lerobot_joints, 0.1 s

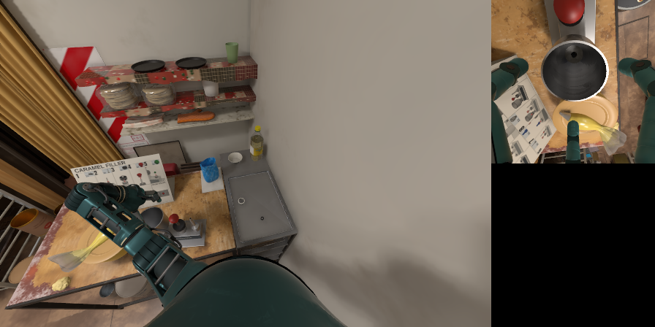R joints -59 45 70 -42 -108 -107, 404 412 1102, 0 1 -100, -87 50 0, 120, tips 0 -69 152, 60 34 152, -59 34 153. Torso joints 840. Base. Head 0 48. Camera 109 0 1733, 67 0 -74, 0 -100 0
{"j1.pos": -59.5, "j2.pos": 44.6, "j3.pos": 70.1, "j4.pos": -42.4, "j5.pos": -108.2, "j6.pos": -106.6, "grip.pos": 81, "thumb_x.pos": 0.0, "thumb_y.pos": -68.6, "thumb_z.pos": 152.4, "index_x.pos": 59.7, "index_y.pos": 34.5, "index_z.pos": 152.4, "middle_x.pos": -58.9, "middle_y.pos": 34.0, "middle_z.pos": 152.9, "t1.pos": 839.6, "forward.pos": 0.0, "left.pos": 0.0, "turn_left.pos": 0.0, "pan.pos": 0.1, "tilt.pos": 48.0}

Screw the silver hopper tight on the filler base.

{"j1.pos": -59.5, "j2.pos": 45.4, "j3.pos": 71.2, "j4.pos": -42.9, "j5.pos": -109.8, "j6.pos": -108.0, "grip.pos": 82, "thumb_x.pos": 0.0, "thumb_y.pos": -68.5, "thumb_z.pos": 152.4, "index_x.pos": 60.1, "index_y.pos": 34.1, "index_z.pos": 152.4, "middle_x.pos": -58.9, "middle_y.pos": 34.1, "middle_z.pos": 152.8, "t1.pos": 839.5, "forward.pos": 0.0, "left.pos": 0.0, "turn_left.pos": 0.0, "pan.pos": 0.2, "tilt.pos": 48.0}
